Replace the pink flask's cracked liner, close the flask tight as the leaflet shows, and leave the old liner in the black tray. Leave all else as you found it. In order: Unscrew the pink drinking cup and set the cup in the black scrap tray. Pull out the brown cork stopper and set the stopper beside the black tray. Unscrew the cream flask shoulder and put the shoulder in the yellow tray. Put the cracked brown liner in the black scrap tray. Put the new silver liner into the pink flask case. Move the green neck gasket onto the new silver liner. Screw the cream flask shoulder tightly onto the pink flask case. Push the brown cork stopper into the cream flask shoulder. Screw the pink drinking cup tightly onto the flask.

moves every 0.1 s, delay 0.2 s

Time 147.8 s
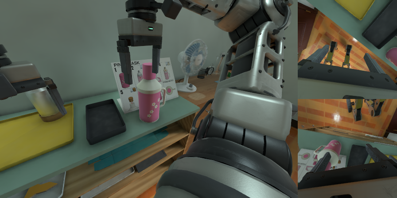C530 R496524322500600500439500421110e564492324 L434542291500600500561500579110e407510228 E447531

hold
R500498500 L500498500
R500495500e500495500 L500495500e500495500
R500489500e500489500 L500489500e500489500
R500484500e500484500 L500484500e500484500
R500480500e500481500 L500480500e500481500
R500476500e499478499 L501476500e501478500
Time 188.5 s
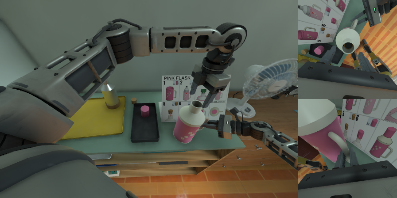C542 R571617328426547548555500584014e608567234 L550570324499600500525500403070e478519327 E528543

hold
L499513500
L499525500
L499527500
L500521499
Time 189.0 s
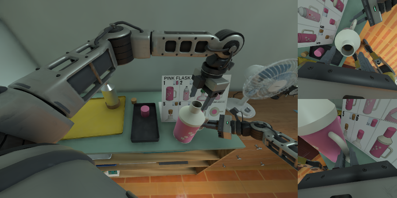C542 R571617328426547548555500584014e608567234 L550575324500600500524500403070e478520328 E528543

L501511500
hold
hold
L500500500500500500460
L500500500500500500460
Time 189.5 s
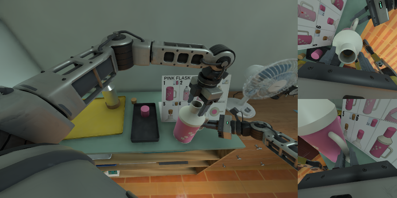C542 R571617328426547548555500584014e608567234 L550582324500600500524500403070e478525328 E528543

L500500500500500500460
L500500500500500500490
L500500500500500500490
L500500501500500500490
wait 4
L500500501500478500500
L501501501500455500500
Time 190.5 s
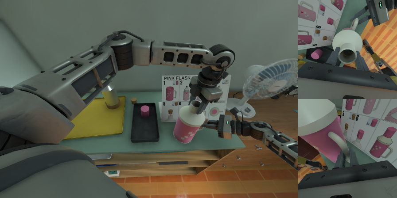C542 R571617328426547548555500584014e608567234 L550582324500600500524500403048e478525328 E528543

L501501502500446500500
L501501502500445500500
L501501502500446500500
L501501501500447500500
L500501501501447500500
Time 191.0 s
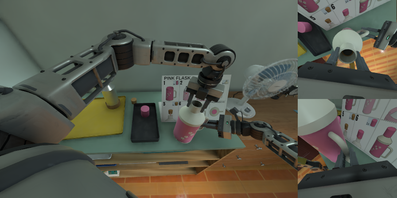C542 R571617328426548548555501584014e608567234 L550582324500600500588500452048e478524328 E528543

L500501502501447500500e499494500
L500501503500447500500e499494500
L500501503500446500500
L500501502501446500500
L499502502501447500500
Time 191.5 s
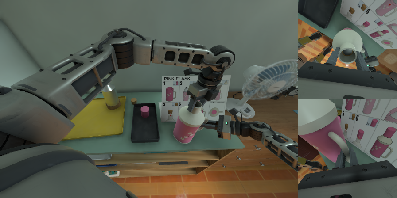C542 R571618328426547548555500584014e608567234 L551583324500600499592500539048e479523328 E528543

L499502502501447500500
L499501502500447500500
L498501502500447500500
L498501501500447500500e498493499
L498501501500447500500
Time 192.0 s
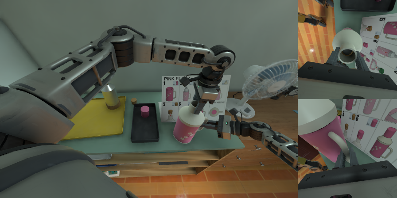C542 R571618328426547548555500584014e608567234 L551582324500600500506500600048e479522328 E528543

L499501501500446500500
L499501500500446500500
L499501500500447500500
L499501500500447500500
L499501499500447500500
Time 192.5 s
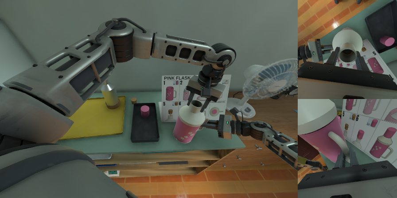C542 R571617328426547548554500584014e608567234 L551581324500600500419500558048e479518327 E528543

L499501499500447500500
L500501499500448500500
L500501498500448500500
L500501498500448500500
L501502499500447500500e502491497
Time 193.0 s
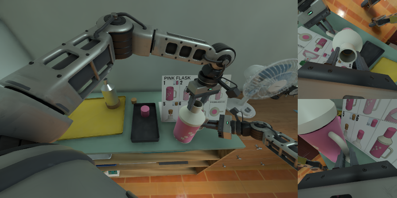C542 R571617328426547548554500584014e608567234 L550581324500600500404500472048e479515326 E528543

L501502499500451500500
L501502499500470500500
L501502500500490500500
hold
hold
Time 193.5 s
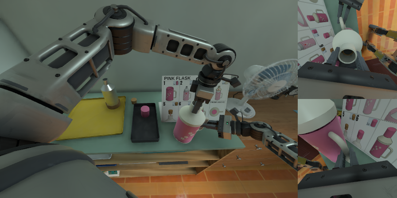C542 R571618328426547548555500584014e608567234 L550581324500600500460500408048e480511325 E528543

L501502500500500500514
hold
hold
hold
L500500500500512500500
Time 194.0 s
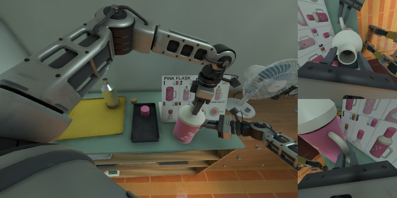C542 R571617328426547548555500584014e608567234 L550582324500600500460500408062e480511325 E528543

L500500500500534500500
L500500501500548500500
L501500501500552500500
L501501501500553500500
L500500500500553500500
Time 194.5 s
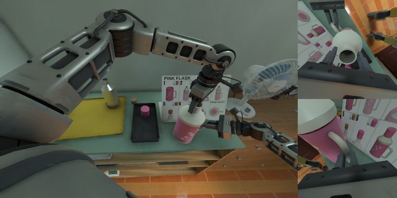C542 R571617328426547548555500584014e608567234 L550582324500600500425500434062e479513326 E528543

L500499500500553500500
L500500500500553500500
L500500501500553500500
L501500500500553500500
L501501500500553500500
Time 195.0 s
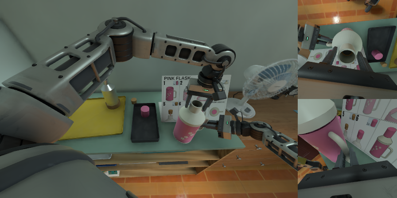C542 R571617328426547548555500584014e608567234 L550582324500600500407500538062e479517327 E528543

L501500500500553500500
L500500501500553500500
L500501500500553500500e499501501
L500501500500553500500
L500500501500553500500
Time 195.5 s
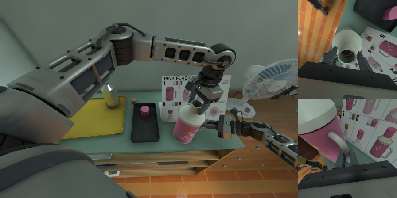C542 R571618328426547548555500584014e608567234 L550582324500600500483500599062e479520327 E528543

L500500501500553500500
L500501500500553500500
L500501500500553500500
L501500501500553500500
L501500500500553500500
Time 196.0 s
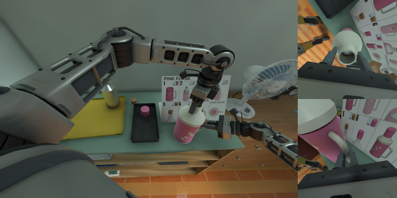C542 R571618328426547548555500584014e608567234 L550582324500600500575500566062e478522328 E528543

L500500499500553500500
L499500499500553500500
L500500500500553500500
L500501501500553500500
L500501501500553500500
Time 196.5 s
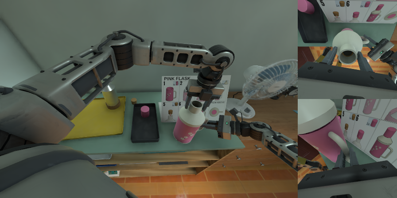C542 R571618328426547548555500584014e608567234 L550582324500600500596500471062e478524328 E528543

L500500501500552500500
L500500500501552500500
L500500500501541500500
L501500500500520501500
hold
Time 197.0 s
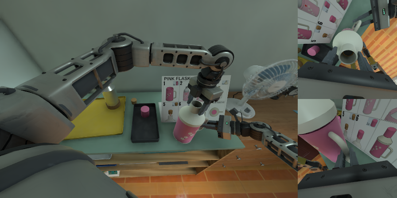C542 R571618328426547548555500584014e608567234 L550582324501600500529500404062e478526328 E528543

hold
L500500500
L500500500500500500460
L500500500500500500460
L500500500500500500460
L500500501500500500490
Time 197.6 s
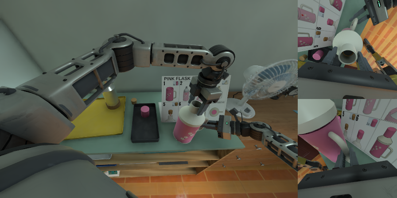C542 R571618328426547548555500584014e608567234 L550582324500600500520500402062e478526328 E528543

L500500501500487500490
L501500501500466500490
L501500501500452500500e500495499
L500499502500447499500
L500499501500446499500
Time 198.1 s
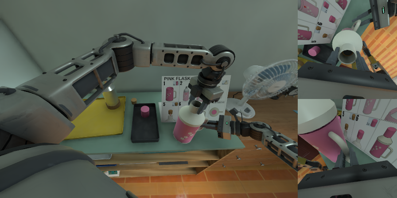C542 R571618328426547548555500584014e608567234 L550582324500600500543500409048e479526328 E528543

L500499501500446500500
L501500501500447500500
L500500501500447500500
L500500501501446500500
L500500501501446500500
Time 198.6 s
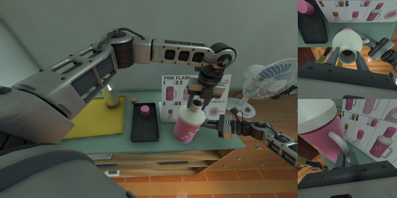C542 R571617328426547548555500584014e608566234 L550581324500600500599500488048e479523328 E528543

L500500501500447500500
L500500502500447500500e499493500
L500500501500446500500
L500500501501446500500
L500500501501447500500
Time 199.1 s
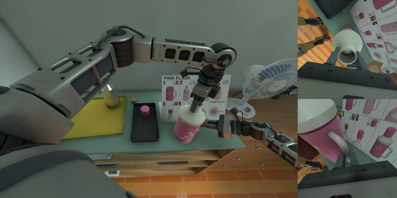C542 R571617328426547548555500584014e608566234 L550581324500600500570500572048e479521328 E528543

L500500501500447500500
L500500501500446500500
L500500500500446500500
L500500500500447500500
L500500500500447500500e500492498
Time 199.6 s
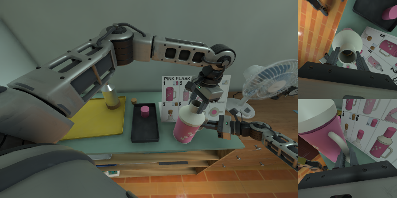C542 R571618328426547548555500584014e608567234 L551582324500600500465500594048e479520327 E528543

L500499500500447500500
L500499500500447500500
L500499500500446500500
L500499499500446500500
L500499499500447500500
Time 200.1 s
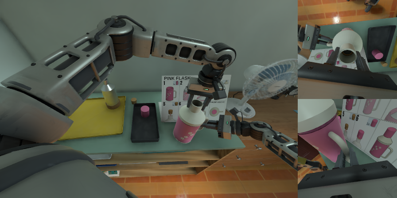C542 R571617328426547548555500584014e608567234 L550581324500600500404500529048e479516326 E528543

L500499500500447500500
L500499500500447500500
L500499500500446500500
L500499500500458500500
L500499500500481500500
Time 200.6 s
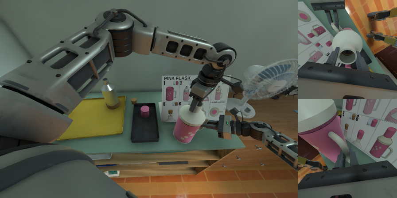C542 R571618328426547548554500584014e608567234 L550581324500600500432500426048e479513326 E528543

hold
L500499501500499500500
hold
L500499500500500500500
L500499500500500500515
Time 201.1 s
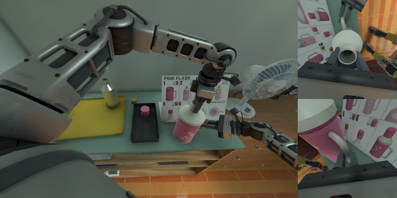C542 R571618328426547548554500584014e608567234 L550581324500600500464500407048e479512325 E528543

L500499500500500500513
hold
L500501500
L500501501500512500500
L500501501500533500500
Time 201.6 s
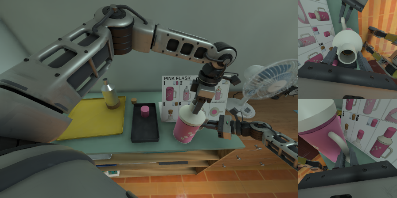C542 R571618328426547548555500584014e608567234 L550580324500600500465500406061e480511325 E528543

L500501500500547500500
L501501500500551500500
L501500500500551500500
L500501501500551500500e500503501
L500501501500551500500
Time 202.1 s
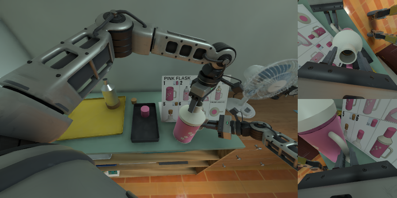C542 R571618328426547548555500584014e608567234 L550581324500600500417500445061e479514326 E528543

L500500501500551500500
L500500500500552500500
L500500500500552500500
L501500500500539500500
L501500500500518500500
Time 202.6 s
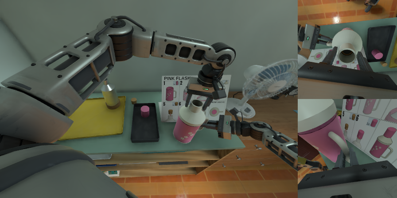C542 R571618328426547548555500584014e608567234 L550581324500600500408500539061e479517327 E528543

L500501500500505500500
hold
hold
L501500500500499500460
L501500500500500500460
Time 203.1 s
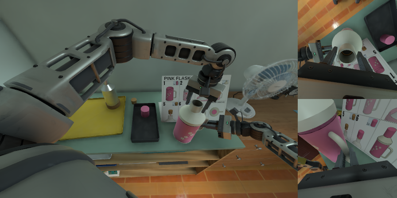C542 R571618328426547548555500584014e608567234 L550581324500600500428500569061e479518327 E528543

L500500500500500500460
L500500501500500500490
L500500501500496500490
L500500501500478500490
L500499500500459500500
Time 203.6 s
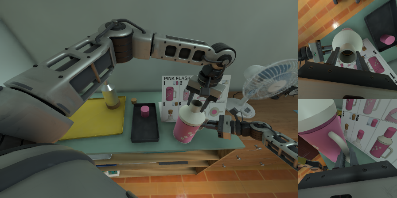C542 R571618328426547548555500584014e608567234 L550581324500600500427500569048e479518327 E528543

L500499500500450500500
L500499500500449500500
L500500500500449500500
L501500501500449500500e502491497
L501500501500449500500
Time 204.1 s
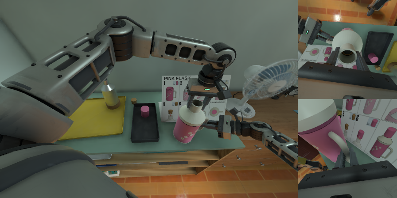C542 R571618328426547548554500584014e608567234 L550581324500600500401500514048e479516327 E528543

L500500500500448500500
L500500500500448500500
L500500500500453500500
L501498501500471500500
L501495501500490500500
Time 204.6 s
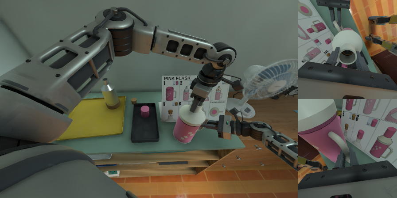C542 R571618328426547548555500584014e608567234 L550581324500600500442500419048e480512325 E528543

L500484500
L500473499
L500465500
L500466500
L501478500
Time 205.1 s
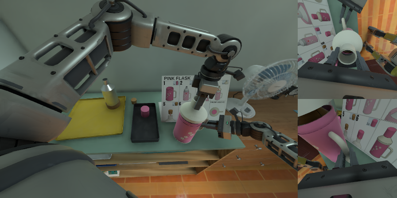C542 R571618328426547548555500584014e608567234 L550576324500600500464500407048e479508324 E528543

hold
hold
hold
L488488502
L475478504500499500500
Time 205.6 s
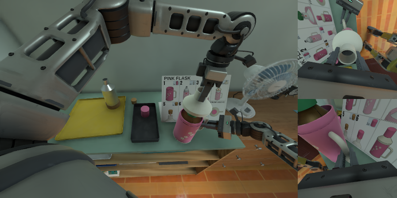C542 R571618328426547548555500584014e608567234 L550564324500600500464500407048e479504323 E528543

L463490507
L455510510500499500500
L452519512
L453520512
L453521513
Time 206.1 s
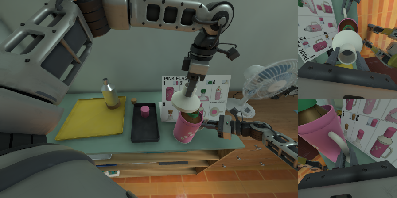C542 R571618328426547548555500584014e608567234 L535561327501600501465501406048e463501326 E528543

L453521513499499501500
L452520511e455510497
L452519509e455510493
L454520509500499500500e456513492
L455521509
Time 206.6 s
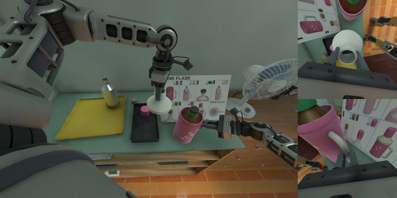C542 R571618328426547548555500584014e608567234 L512572333500600500466500406048e438507328 E528543

L455522509
L456524508
L455523510
L454521511501499501500
L455520510
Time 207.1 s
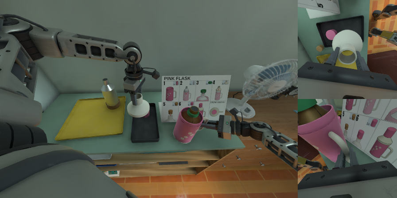C542 R571618328426547548555500584014e608567234 L486584338501600500467500406048e414517322 E528543

L457519508500499500500
L455520508
L453520510
L453521509500499501500
L456524507
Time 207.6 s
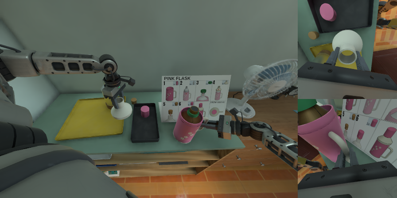C542 R571618328426547548555500584014e608567234 L458596344501600500468500405048e396527309 E528543

L463531505
L471538504500499500500
L482539502
L492536500
L498526500
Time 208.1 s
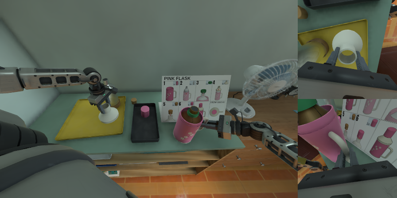C542 R571618328426547548555500584014e608567234 L436612348500600499470499405048e389532299 E528543

L500517500
L501508500
hold
hold
hold
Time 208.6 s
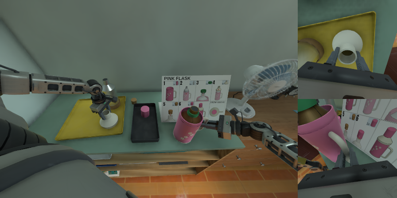C542 R571618328426547548555500584014e608567234 L434625348500600500470500405048e392533303 E528543

hold
hold
L501499500
hold
hold
L500500500
hold
L500500500500500500522
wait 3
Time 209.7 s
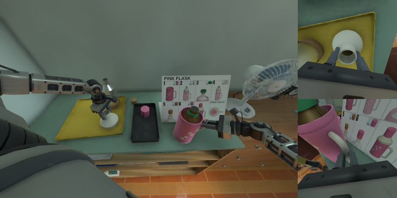C542 R571618328426547548555500584014e608567234 L434625347500600500470500405056e391533303 E528543

L509496496500502500500
L525488490500506500500
L538482486500509500500
L543479484500510500500e508500511
L543479481500511500500
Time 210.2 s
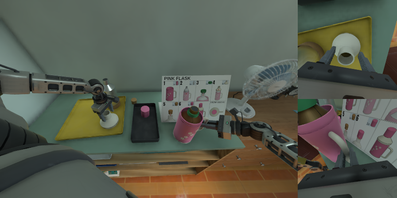C542 R571618328426547548555500584014e608567234 L439623345500600500466500406070e392533304 E528543

L543481479500511500500
L544481479500511500500
L544480480500511500500
L544478481499511500500
L544476483499510500500
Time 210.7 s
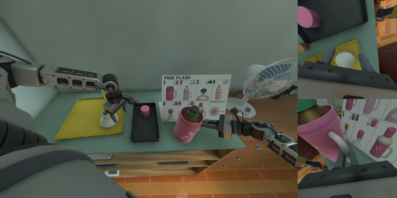C542 R571617328426547548555500584014e609566234 L463610335500600500448500415070e399530312 E528543

L545476485500510500500
L546477486500511500500
L548477489499511499500
L550478494499511499500e547485518
L549479497500511500488
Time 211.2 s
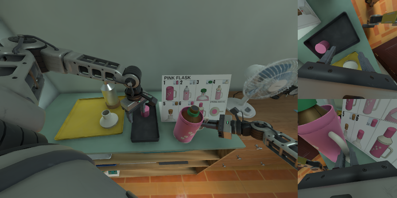C542 R571617328426547548555500584014e609566234 L488597325500600501431500427070e418525325 E528543

L548479499500511500500
L547479501500511500500
L547478502500511499500
L548477502500511499500
L548478502500511500500
